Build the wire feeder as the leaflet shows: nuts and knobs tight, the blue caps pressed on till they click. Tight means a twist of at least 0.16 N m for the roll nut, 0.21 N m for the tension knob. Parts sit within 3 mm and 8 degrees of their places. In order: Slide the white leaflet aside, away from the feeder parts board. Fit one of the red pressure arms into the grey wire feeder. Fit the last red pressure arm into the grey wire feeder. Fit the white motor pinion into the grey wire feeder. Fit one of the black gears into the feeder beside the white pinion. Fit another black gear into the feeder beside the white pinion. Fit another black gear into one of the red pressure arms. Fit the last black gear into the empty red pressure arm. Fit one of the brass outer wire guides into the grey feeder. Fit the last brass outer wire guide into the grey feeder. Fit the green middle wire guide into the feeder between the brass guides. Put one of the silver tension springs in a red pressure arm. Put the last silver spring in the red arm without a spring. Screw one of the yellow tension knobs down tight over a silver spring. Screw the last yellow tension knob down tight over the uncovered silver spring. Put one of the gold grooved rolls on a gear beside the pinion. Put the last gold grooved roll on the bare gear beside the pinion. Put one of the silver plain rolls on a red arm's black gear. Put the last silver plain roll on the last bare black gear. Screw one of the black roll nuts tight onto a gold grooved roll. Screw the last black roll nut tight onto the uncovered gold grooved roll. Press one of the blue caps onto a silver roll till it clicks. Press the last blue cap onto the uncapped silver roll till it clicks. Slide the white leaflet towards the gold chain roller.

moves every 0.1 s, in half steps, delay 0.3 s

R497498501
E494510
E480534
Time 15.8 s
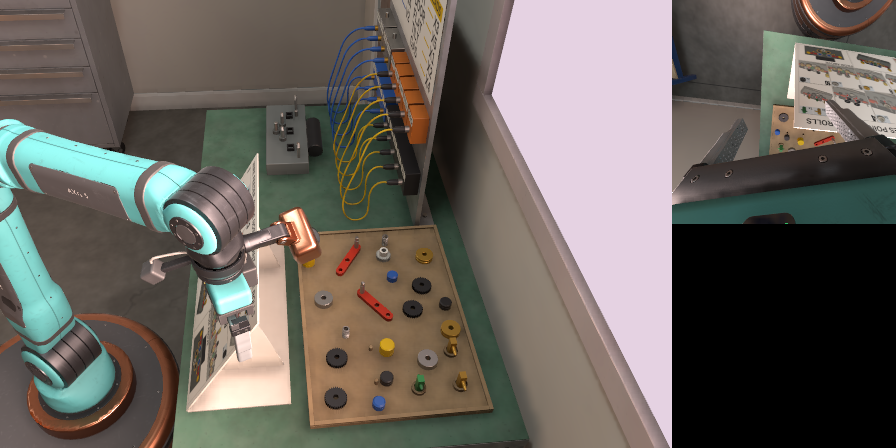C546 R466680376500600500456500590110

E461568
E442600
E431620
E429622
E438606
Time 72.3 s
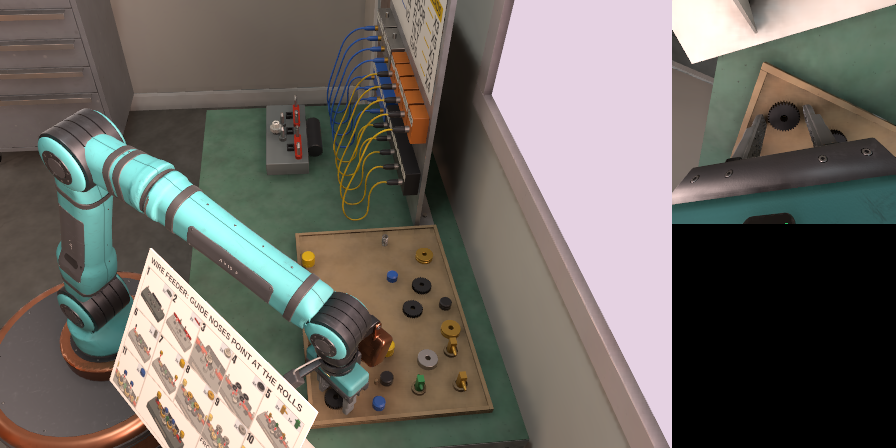C546 R506751385500600500431500572053

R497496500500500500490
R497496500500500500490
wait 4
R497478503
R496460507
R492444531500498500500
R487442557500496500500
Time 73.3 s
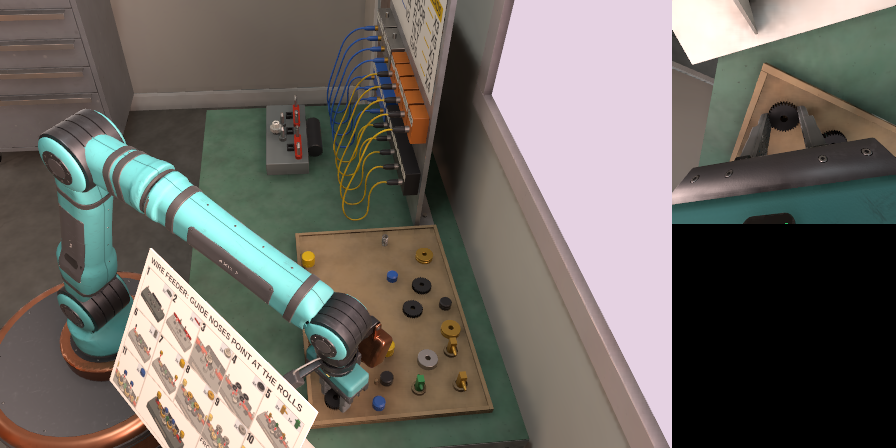C546 R506751385500600500431500572038

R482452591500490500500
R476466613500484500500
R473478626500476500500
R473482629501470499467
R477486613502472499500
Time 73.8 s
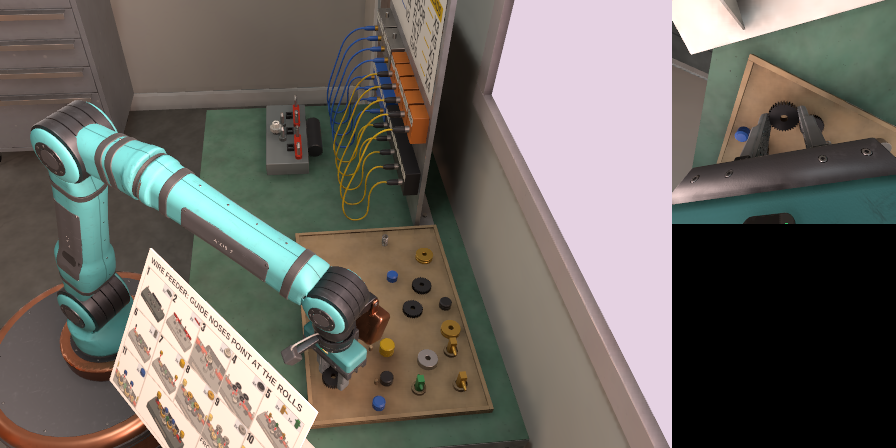C546 R504742394500600500429500570039

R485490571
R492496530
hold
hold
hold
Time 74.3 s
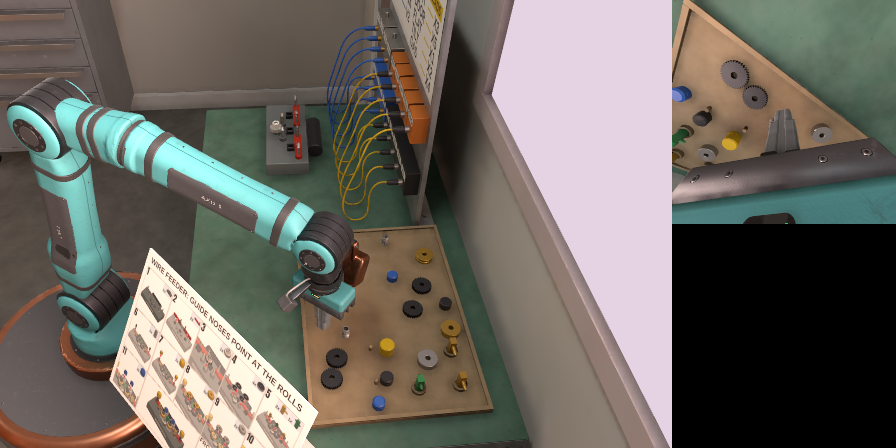C546 R499738418500600499417501556000

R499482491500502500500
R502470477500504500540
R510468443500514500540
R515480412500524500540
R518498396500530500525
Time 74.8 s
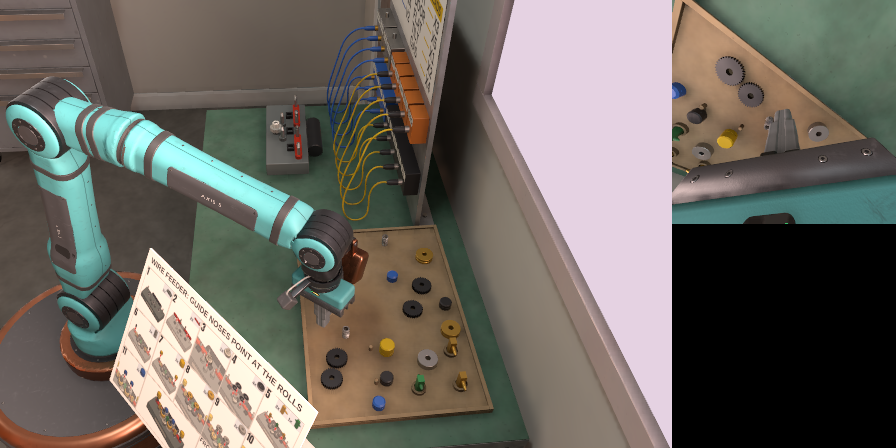C546 R499738419500600500417500556000

R516512401500528500500
R511522430499520498500
R505526459
R501518482
hold
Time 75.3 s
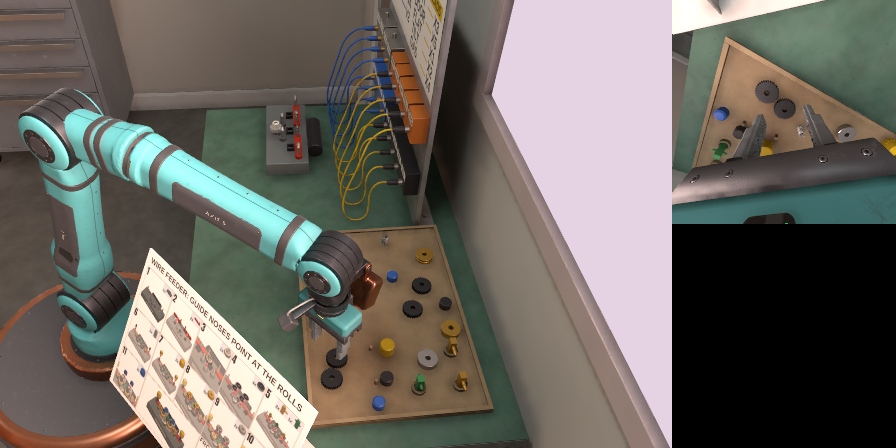C546 R503735401500600501427500569053

hold
hold
R496516499
R496536496
R497552494
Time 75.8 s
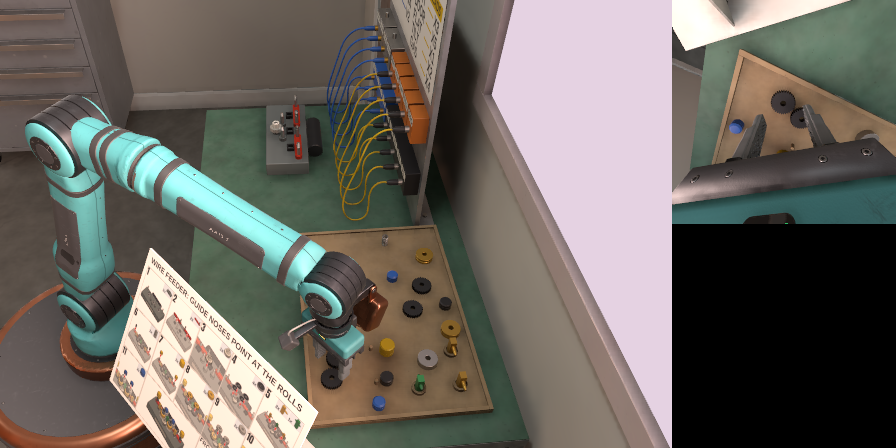C546 R504739396501600500430501572053

R499552496
R499542499
R497530500
R497514500500500500500
hold
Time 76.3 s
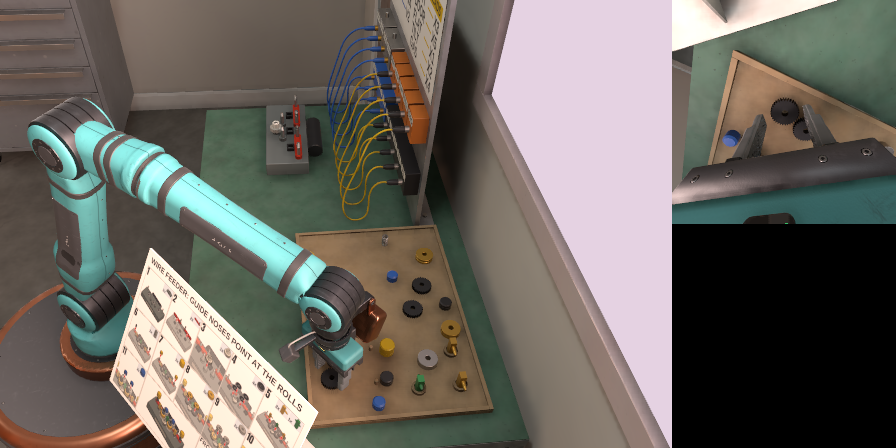C546 R503748395501600500430501572053

R499500501
R499498501500500500460
R499498501500500500460
R497496500500500500460
R497496500500500500490
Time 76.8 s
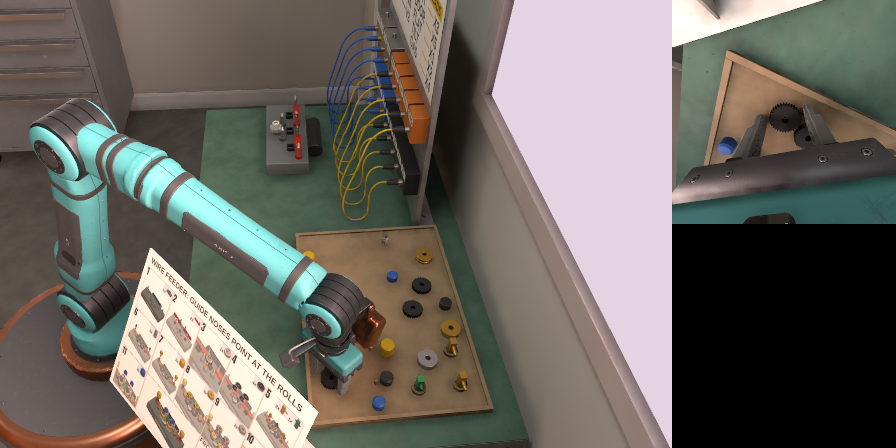C546 R503751395500600500430500572052

R497496500500500500490
R499496501500500500490
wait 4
R497478500
R496460507
R491444530
R485442561500496500500
